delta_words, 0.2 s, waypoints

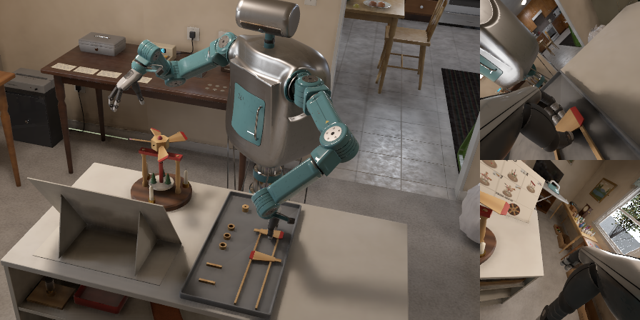R -381 927 1863, 0 100 0, -83 0 -56, 96, tips 15 -12 123, 21 106 124, 4 106 125. L 169 1134 1389, 0 100 1, -25 1 -97, 26, tips 15 -25 124, 21 -67 125, 4 -65 125. Base. Camera 1157, 3 53 85, 100 -6 0

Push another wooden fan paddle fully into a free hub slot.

L up 6 close 16t501493499i500505499m500502499 B500500500
